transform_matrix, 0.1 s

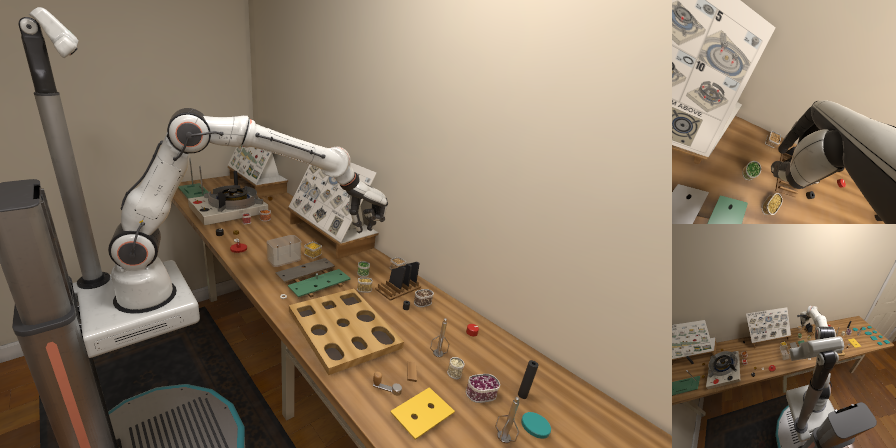R 759 -180 202, 5 2 -100, 99 -16 4, 7, tips 21 46 177, 22 87 179, 9 62 105, -14 57 94, -30 56 85. Base. Camera -27 -1089 748, 53 74 -41, 82 -57 5
matrix: 0.156 0.987 0.046 0.759 0.987 -0.157 0.021 -0.180 0.028 0.042 -0.999 0.202; gripper: 0.007; thumb: 0.021 0.046 0.177; index: 0.022 0.087 0.179; middle: 0.009 0.062 0.105; ring: -0.014 0.057 0.094; little: -0.030 0.056 0.085
base: 0.000 0.000 0.000

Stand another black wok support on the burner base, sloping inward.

matrix: 0.111 0.992 0.051 0.777 0.993 -0.112 0.019 -0.231 0.024 0.049 -0.999 0.201; thumb: 0.022 0.046 0.177; little: -0.030 0.055 0.085
